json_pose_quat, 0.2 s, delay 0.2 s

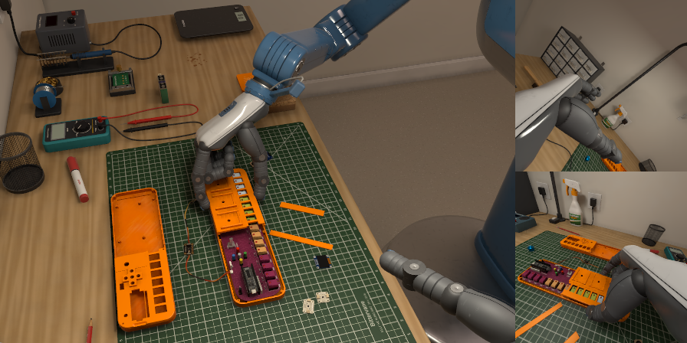R 705 16 39, 1 44 -90, 100 1 2, 56, tips 22 14 177, 22 120 178, 9 62 98, -14 57 88, -30 57 79. L 656 472 297, 70 -70 -16, -70 -71 3, 136, tips 21 15 175, 30 -148 177, 6 -149 178, -18 -150 173, -40 -147 146. Camera 831 714 764, -18 -71 -68, -97 25 0
{"right": {"position": [0.705, 0.016, 0.039], "rotation": [0.155, -0.685, -0.692, -0.167], "gripper": 0.056, "thumb": [0.022, 0.014, 0.177], "index": [0.022, 0.120, 0.178], "middle": [0.009, 0.062, 0.098], "ring": [-0.014, 0.057, 0.088], "little": [-0.030, 0.057, 0.079]}, "left": {"position": [0.656, 0.472, 0.297], "rotation": [0.256, 0.708, -0.280, 0.596], "gripper": 0.136, "thumb": [0.021, 0.015, 0.175], "index": [0.030, -0.148, 0.177], "middle": [0.006, -0.149, 0.178], "ring": [-0.018, -0.150, 0.173], "little": [-0.040, -0.147, 0.146]}}

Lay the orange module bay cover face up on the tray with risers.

{"right": {"position": [0.704, 0.016, 0.064], "rotation": [0.156, -0.685, -0.692, -0.167], "gripper": 0.041, "thumb": [0.022, 0.026, 0.176], "index": [0.022, 0.109, 0.177], "middle": [0.009, 0.061, 0.092], "ring": [-0.014, 0.058, 0.082], "little": [-0.030, 0.058, 0.075]}, "left": {"rotation": [0.256, 0.707, -0.280, 0.596]}}
